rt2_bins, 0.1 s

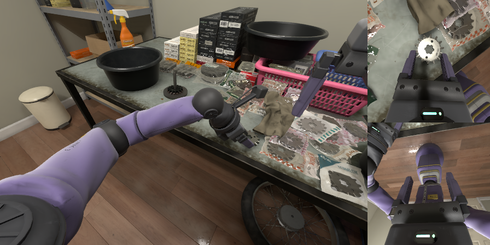R 376 -33 213, 0 0 -100, 0 -100 0, 68. L 487 62 18, 50 -46 -74, -68 -73 -1, 50. Camera 163 46 329, 61 41 -68, 55 -83 0

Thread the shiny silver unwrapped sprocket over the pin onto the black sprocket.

0 128 128 128 128 128 128 0 127 134 137 128 128 128 104
